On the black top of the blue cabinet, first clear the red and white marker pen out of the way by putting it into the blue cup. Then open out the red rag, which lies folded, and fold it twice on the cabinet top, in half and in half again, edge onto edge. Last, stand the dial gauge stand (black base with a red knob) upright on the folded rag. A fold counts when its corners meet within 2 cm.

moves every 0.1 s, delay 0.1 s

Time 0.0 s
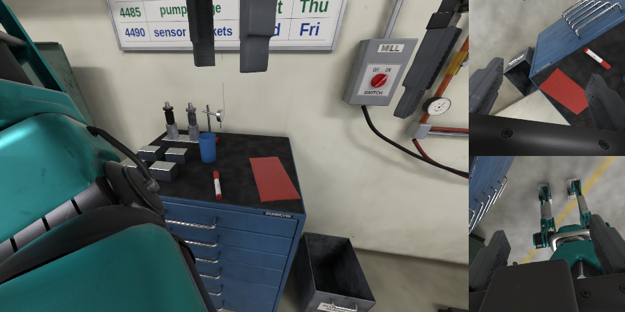C531 R553514284500600500557500418094e570473214 L498504309501600499442501582094e429475304

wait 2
L499500503500499499500
L497499506500497498500
L495499510500495497500
L494499514499493496500e491506499
L492499518499492495500e489508499
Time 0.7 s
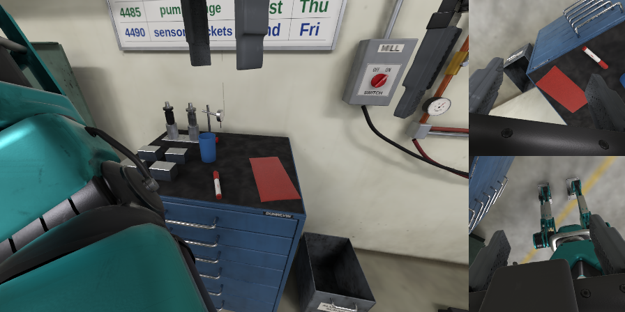C531 R553514284500600500557500418094e570473214 L497504313505600499437504577094e427478304

L489499521499490494500e487512501
L487501524499488493500e485515502
L485503528498487493500e485517503
L483505530497486493500e484519504
L481508532497485493500e484522505
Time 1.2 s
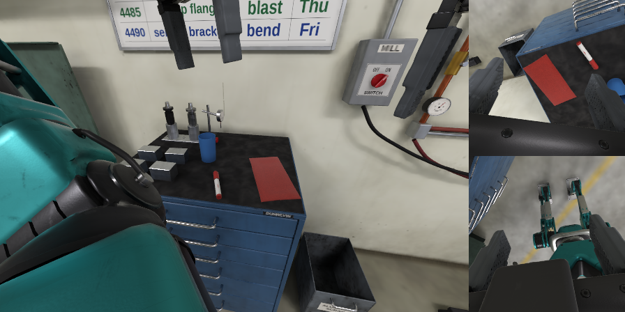C531 R553514284500600500557500418094e570473214 L489505327519598497422516560094e418486306

L479512534496485493500e484524506
L479516535495485493500
L479521535495485494500
L480525535494484495500e489529509
L482529535493485495500e491530511
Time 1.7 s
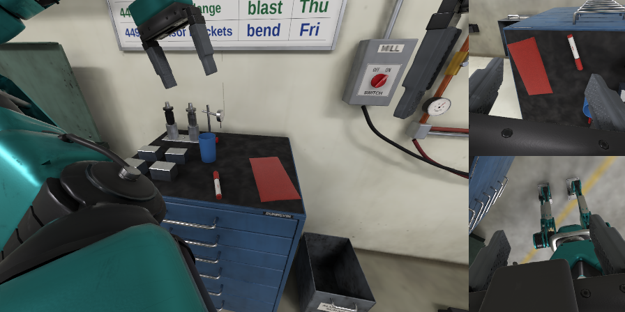C531 R553514284500600500557500418094e570473214 L478515346532595495411532533094e410501311

L485534533492486496500e494531513
L489538531492487498500e497531514
L492541529492488500500e500530515
L496542527492490501500e503527516
L500542524493491502500e505526516
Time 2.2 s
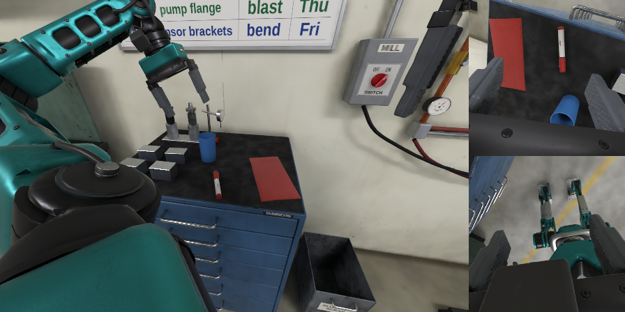C531 R553514284500600500557500418094e570473214 L473536363538592488408539506094e409518319

L503542521494492504500e508524517
L506541519494493505500e510522517
L508539517495494506500e511519516
L509536515496495507500e513516517
L510533514497496508500e514513517
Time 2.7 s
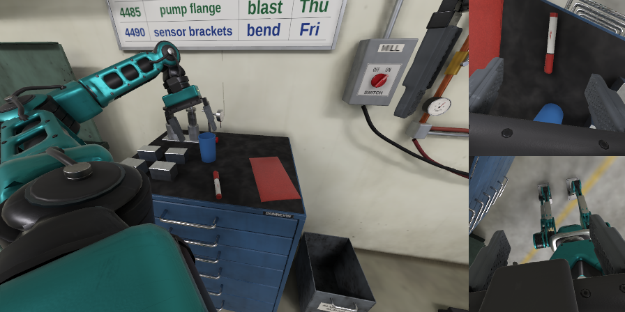C531 R553514284500600500557500418094e570473214 L476558373531594482405529490094e415529328

L510530513499497508500e514510516
Re499501500 L509526512500498508500e514508513
L508522510500498508500e513504512
Re500499500 L507519510501498508500e513503511
L506516509502498508500e513501509
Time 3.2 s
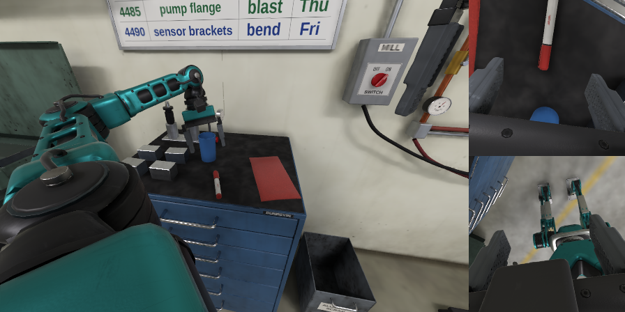C531 R553514284500600500557500418094e570472214 L481572380516597482402514486094e423533335

L505512509502498507500e511499509
L503510508502499507500e510499507
L502508507503499506500e509499506
L502506506502499505500e507499505
L501504505502500504500
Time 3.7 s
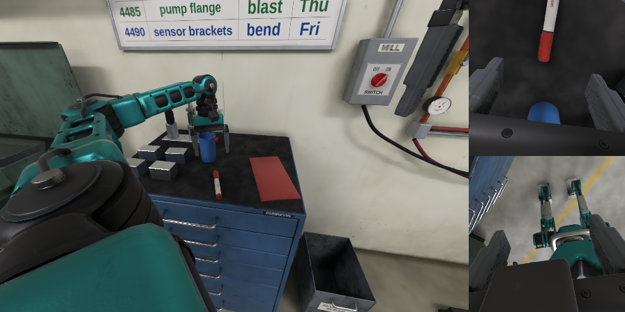C531 R553514284500600500557500418094e570472214 L483577384505599487401502483094e429532339

L500502504
L500501502501500501500
hold
hold
L501500500500500500460
L500500500500500500460
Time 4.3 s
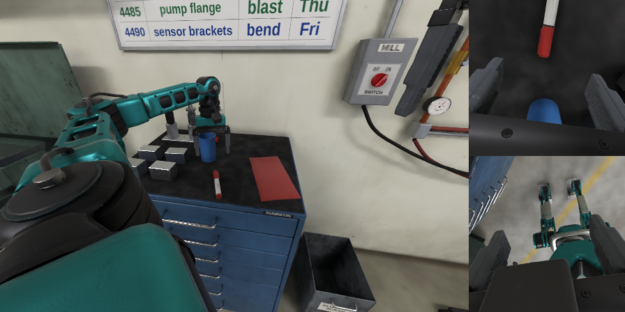C531 R553514284500600500557500418094e570472214 L483578385502599488401500483094e430532340

L500500500500500500460
L500500500500500500460
L500500499500500500460
L500500500500500500468
hold
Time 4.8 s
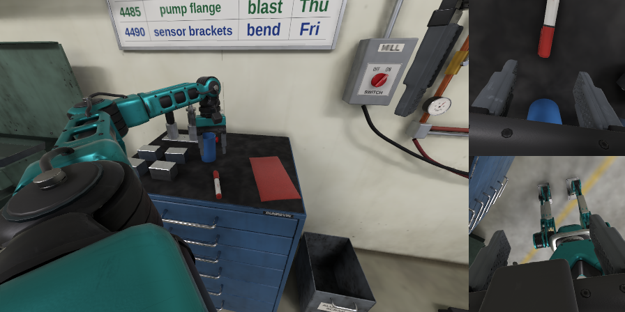C531 R553514284500600500557500418094e570472214 L483578385502599488401500483056e430532340

L500500500
hold
hold
hold
hold
L498492492500499500500
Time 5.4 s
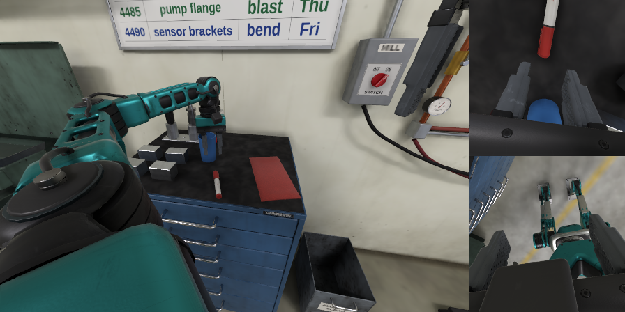C531 R553514284500600500557500418094e570472214 L483578385502599488401500483038e430532340

L496482484
L495474477500499500500
L494470472
L493467469499498500500
L492468469
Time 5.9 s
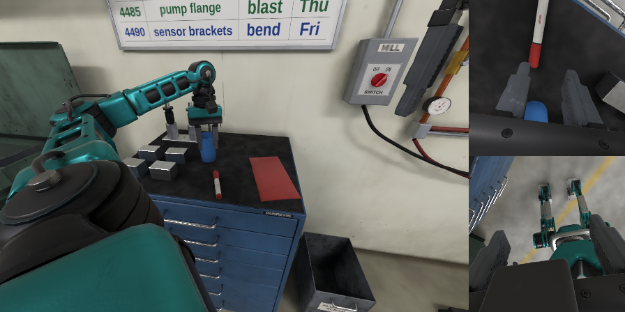C531 R553514284500600500557500418094e570472214 L480564372503599489402500481038e423533335

Re500500500 L493476472500499500500e490497491
L494487477e490495491
L496503485499499501500e491496491
L498515493e493498492
L500520497e494500493
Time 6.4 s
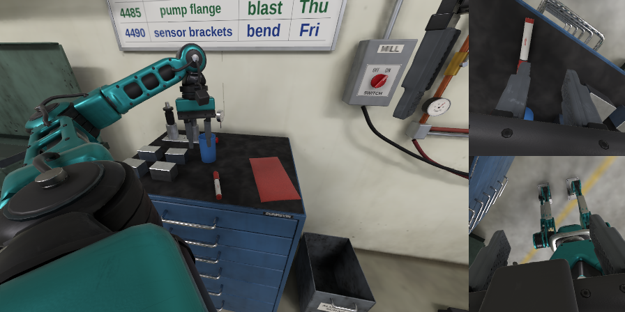C531 R553515284500600500558500418094e570473214 L477561362502599488402500479038e418533330

L500518499e496501495
L500514500e497499495
L500510500
L500505500
hold
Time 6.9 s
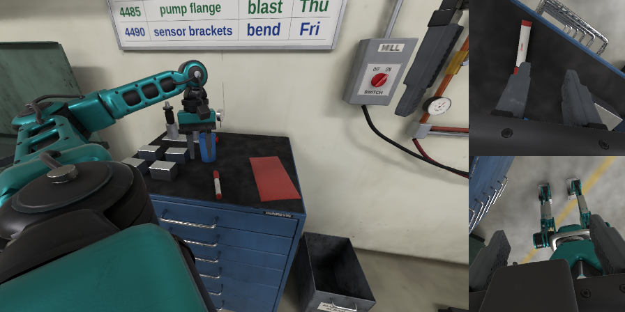C531 R553514284500600500557500418094e570472214 L477567361502599488402500479038e416531329

hold
L500502500
L500504500
L500504500
hold
hold
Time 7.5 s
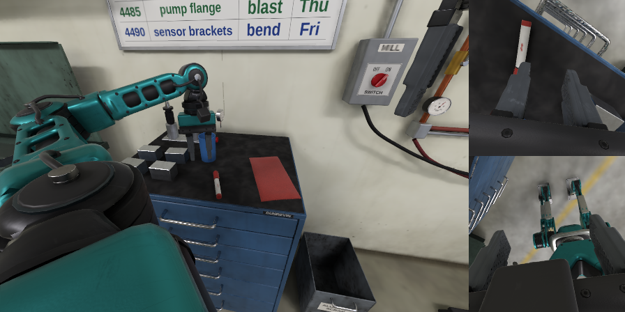C531 R553514284500600500557500418094e570472214 L477569361502599488402500479038e416531328

hold
L500502500
L500504500
hold
L500501500
hold
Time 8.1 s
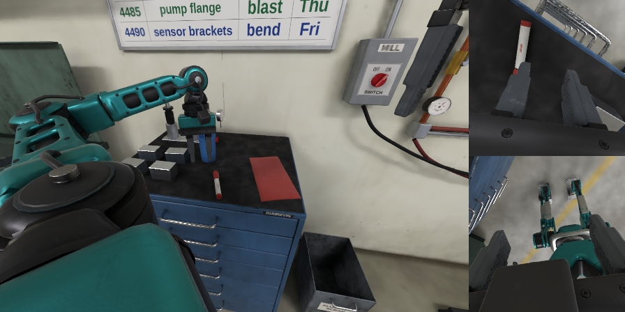C531 R553514284500600500557500418094e570472214 L477570361502599488402500479038e416531328

hold
L500502500
L500504500
L500503500
hold
hold
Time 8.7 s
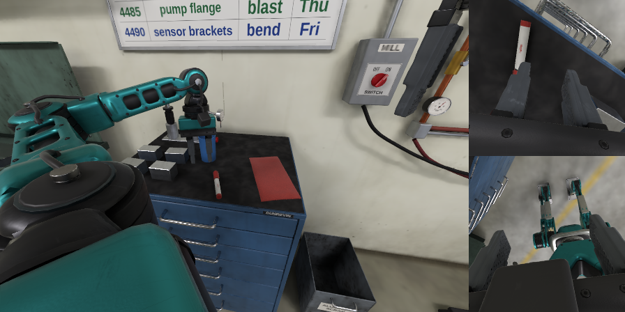C531 R553514284500600500557500418094e570472214 L477571361502599488402500479038e415531328

L500503500
L500505500
hold
L500501500
hold
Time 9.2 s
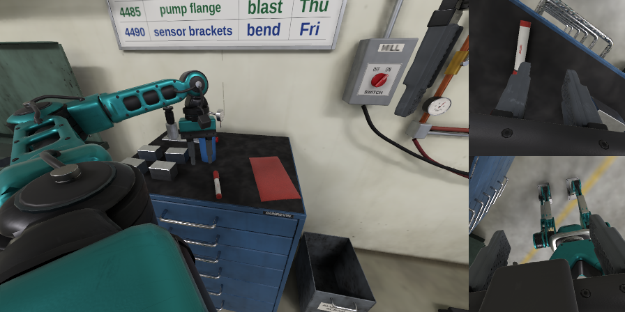C531 R553514284500600500557500418094e570472214 L477572361502599488402500479038e415531328

hold
L504507510
L508514520500501500500
L512520528500502500500
L514524532500502500500
L512528530500502500500
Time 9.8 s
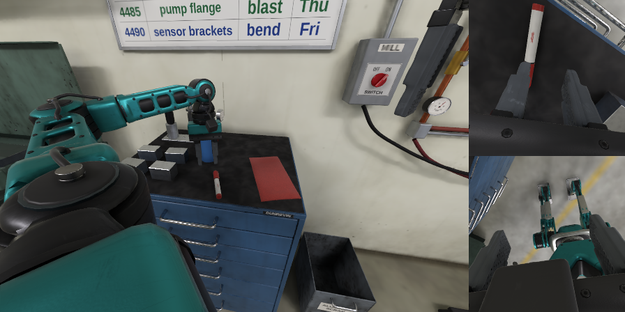C531 R553514284500600500557500418094e570472214 L482580373502599487402499481038e422531335

L508530525
L504529516501501499500
L501527509
L500522504
L500518501
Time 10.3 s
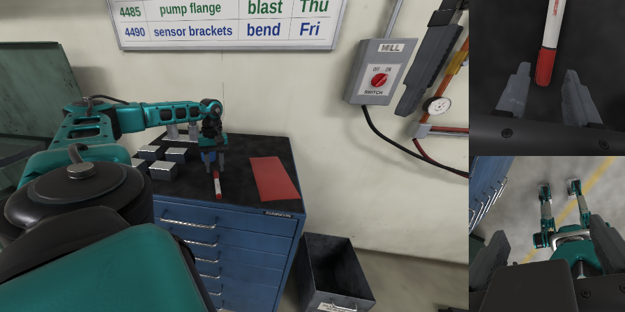C531 R553514284500600500557500418094e570472214 L484596381502599488401500483038e428532339

L500513500
L500509500
L500505500
hold
hold
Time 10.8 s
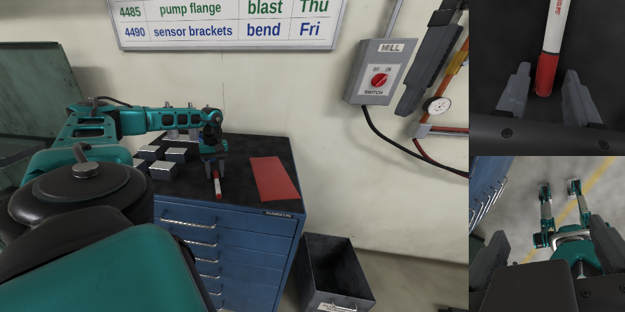C531 R553514284500600500557500418094e570472214 L484600381502599488401500483038e428533339

hold
L500502500
L500505500
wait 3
L499502502500500500492
L499500503500500500462
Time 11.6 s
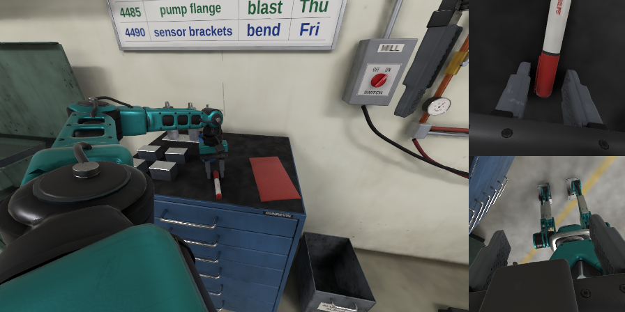C531 R553514284500600500557500418094e570473214 L484600381502599488401500483038e428533339

L499499503
hold
hold
hold
hold
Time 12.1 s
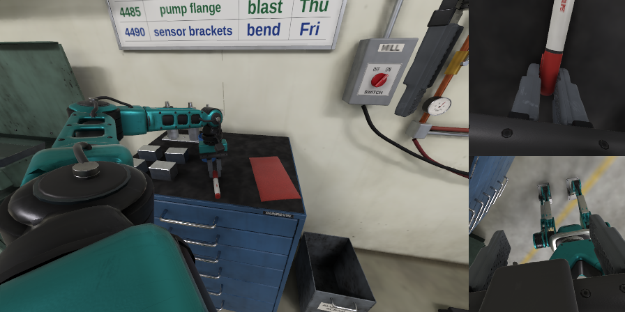C531 R553514284500600500557500418094e570472214 L484600381502599488401500483019e429533339

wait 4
L501493500
L501484500502501500500
L501477501506502501500
L502472502509503502500
L504469502512505502500
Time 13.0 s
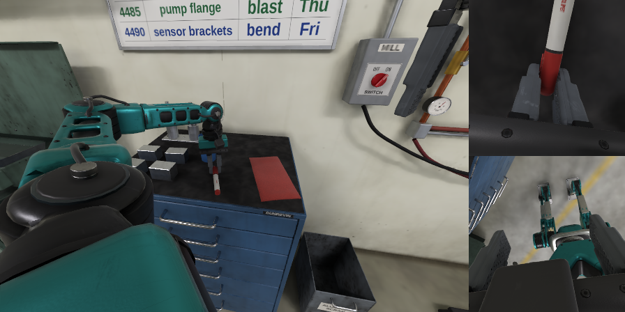C531 R553514284500600500557500418094e570472214 L484592382501600495401500485019e427532338

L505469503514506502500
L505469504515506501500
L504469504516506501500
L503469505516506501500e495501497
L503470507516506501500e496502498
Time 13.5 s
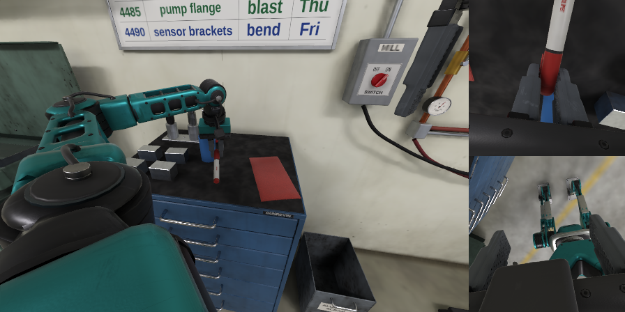C531 R553514284500600500557500418094e570473214 L487575384500597523400501496019e423531335

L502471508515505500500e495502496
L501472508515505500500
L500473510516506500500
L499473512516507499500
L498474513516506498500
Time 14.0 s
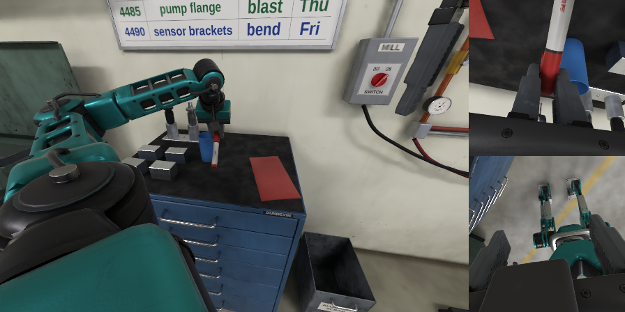C531 R553514284500600500557500418094e570472214 L488559389504586551400500508018e419531332

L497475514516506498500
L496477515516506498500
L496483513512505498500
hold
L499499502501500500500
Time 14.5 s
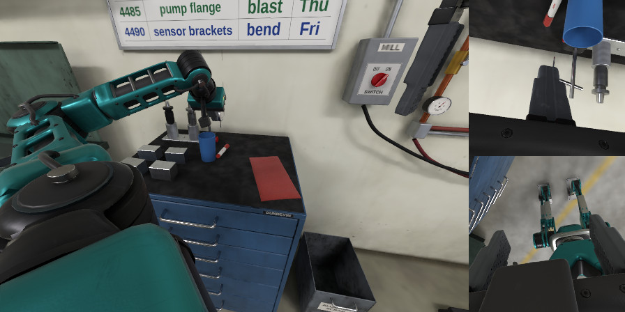C531 R553514284500600500557500418094e570472214 L486547396513570570402500518000e415531327

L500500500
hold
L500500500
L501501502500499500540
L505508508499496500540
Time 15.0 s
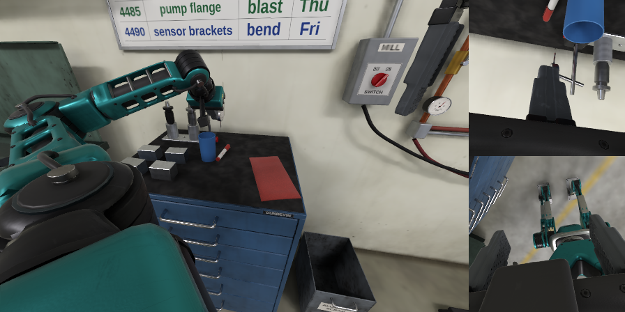C531 R553514284500600500557500418094e570472214 L486547396513570570402500517000e415531328

L510515514497492500540
L516522521495488500540
L519527526494486500540
L520529529494484499540
L519530529494484499540
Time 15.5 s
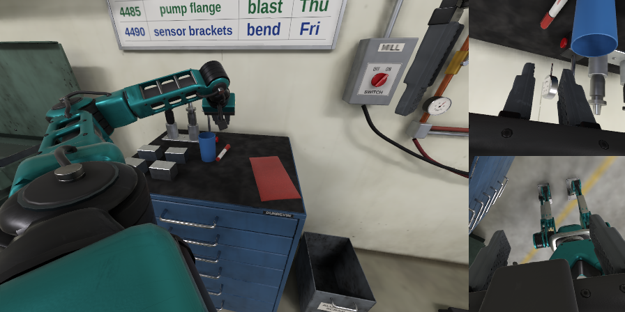C531 R553514284500600500557500418094e570472214 L493558406499575566400501497038e431532341

L515530527495486500535
L509530526496488500500
L501529525498491500500
L496529524498494500500
L493528523498496500500
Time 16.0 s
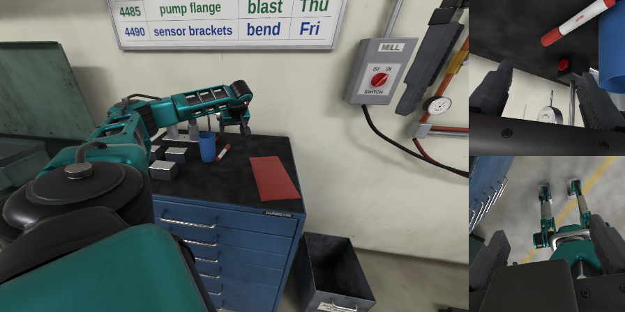C531 R553514284500600500557500418094e570472214 L498574421485580557403500474078e447535348

L492527522499496499500
L492523519499497499500
L494517514499498500500
L497508507500499500500
L499502502
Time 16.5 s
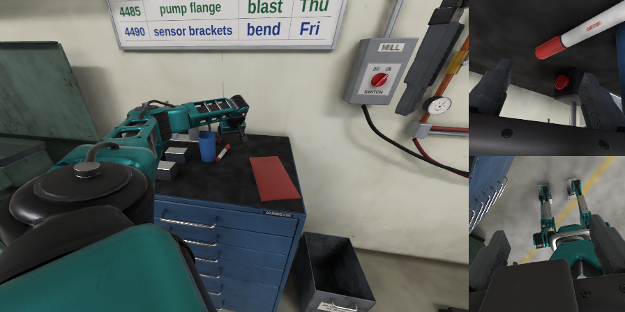C531 R553514284500600500557500418094e570472214 L495587431482582554405500468078e452538349

hold
hold
L498505503
L497510506
L497514508
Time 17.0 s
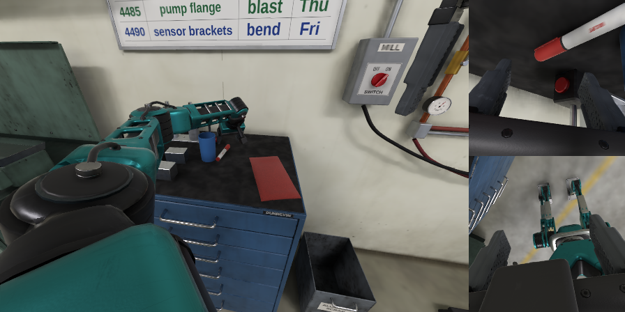C531 R553514284500600500557500418094e570472214 L494589432482582554405500468078e453539349

L497516509
L497516507
L498515505
L500511503
L500508501
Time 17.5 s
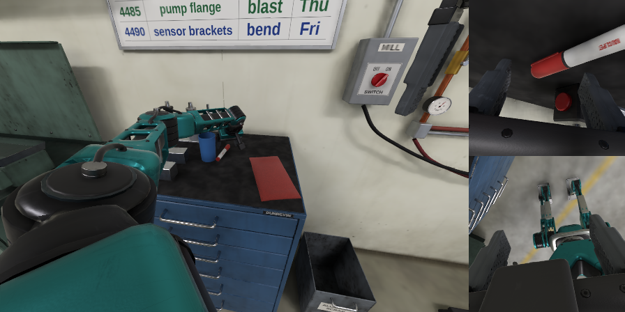C531 R553514284500600500557500418094e570472214 L493597436482582554405500468078e456541350

L500504500
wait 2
L500500500500500500497
hold
L500500500500500500497
L500500500500500500497
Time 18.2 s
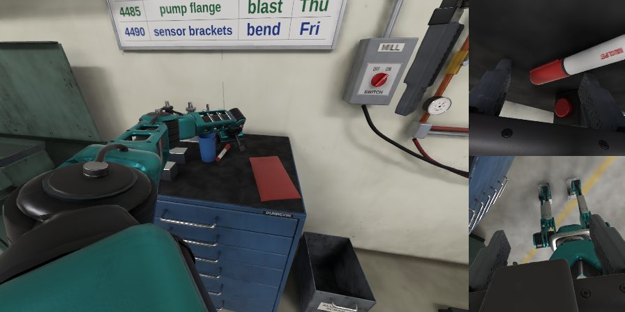C531 R553514284500600500557500418094e570472214 L493598436482582554405500468075e456542350

hold
L500500500500500500497
hold
L500500500500500500497
hold
